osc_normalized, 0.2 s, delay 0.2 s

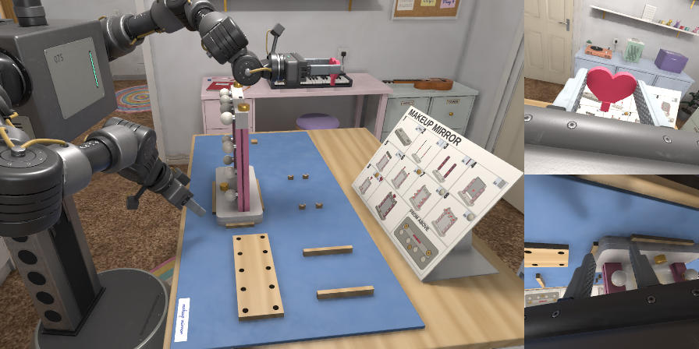R 452 -166 885, 43 40 -81, -67 74 1, 44. L 775 10 1203, 98 21 0, 21 -98 -1, 61. Base. Camera 683 -891 1386, -7 87 -48, 100 9 0

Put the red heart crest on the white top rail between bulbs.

[0.000, 0.000, 0.000, 0.000, 0.000, 0.000, 0.19, 0.000, 0.000, 0.000, 0.000, 0.000, 0.000, 0.07, -0.314, 0.000, -0.002]
